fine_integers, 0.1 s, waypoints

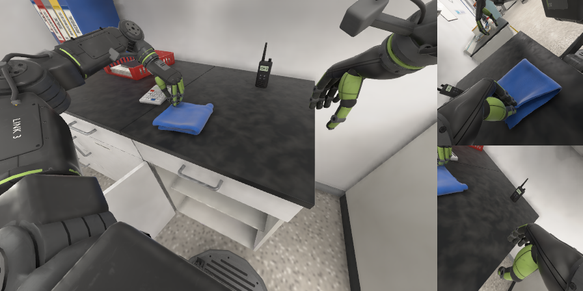R 450 -58 1015, 0 1 -100, 93 38 1, 62, tips 15 8 124, 21 85 126, 4 85 125, -13 86 122, -27 88 109. L 476 396 923, 0 -6 -100, -10 99 -6, 0, tips 14 -41 125, 22 -52 126, 4 -51 126, -13 -47 121, -28 -49 109. Camera 95 36 1195, 64 30 -71, 42 -91 0
45030,-5800,101451,-17535,-26043,-118,6212,1456,801,12415,2099,8500,12560,384,8526,12528,-1275,8631,12202,-2735,8835,10948,47613,39639,92330,-1530,31348,-872,0,1405,-4053,12545,2199,-5183,12613,357,-5115,12633,-1281,-4745,12139,-2759,-4892,10934

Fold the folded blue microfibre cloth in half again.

45029,-5818,101434,-17536,-26041,-128,6214,1464,811,12417,2096,8518,12560,387,8545,12531,-1272,8651,12202,-2733,8849,10969,47593,39734,91888,-1424,31337,-1001,0,1745,-6669,11477,1979,-3687,12043,437,-4341,12258,-1281,-4736,12139,-2706,-4974,10921
